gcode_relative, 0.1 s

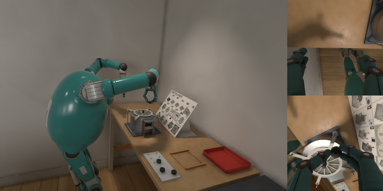R 504 23 210, 0 -1 -100, 92 -39 0, 18, tips 0 -17 145, 12 17 146, -12 18 147. L 339 256 217, 0 0 -100, -5 -100 0, 126, tips 0 75 146, 12 -74 147, -12 -74 147. Base. Camera -112 -1209 615, 40 88 -25, 92 -39 8

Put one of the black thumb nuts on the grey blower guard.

T1 G91 G1 X0.8 Y3.2 Z-7.1 A0.1 B0.0 C-0.3 S3.6
T2 G91 G1 X0.0 Y0.0 Z0.0 A0.0 B0.0 C0.0 S125.8
